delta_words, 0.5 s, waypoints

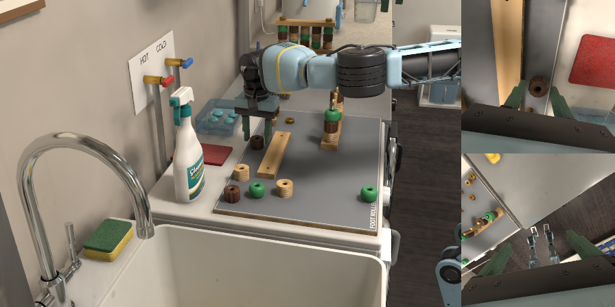R 473 336 1512, 0 100 0, 60 0 80, 110. L 52 617 1209, 0 100 0, -92 0 38, 49. Base. Camera 1509, -2 48 88, 100 3 0

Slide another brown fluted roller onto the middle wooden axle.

L down 1 close 21 B500500500
